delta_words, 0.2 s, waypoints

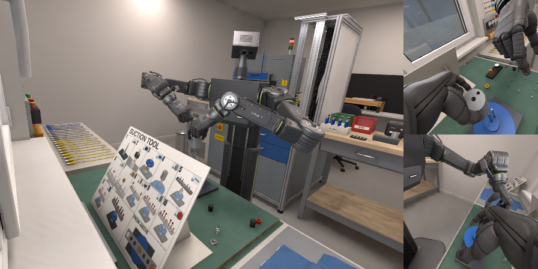R -50 210 942, 34 89 30, 67 0 -74, 39, tips 13 4 104, 13 75 105, 5 37 62, -8 33 55, -18 33 50. L -4 242 810, -12 93 34, 94 0 33, 26, tips 13 -11 105, 15 -63 106, 5 -38 53, -9 -36 47, -18 -35 43. Base. Camera 1273, 2 27 96, 100 -8 0

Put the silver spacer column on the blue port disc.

R left 1 open 1t500500500i500500500m500500500r500500500l500500499 L left 1 down 9 away 15 cw 2 tipright 1 close 15t503471493i502528491m500500500r500500500l500500500 B500500500
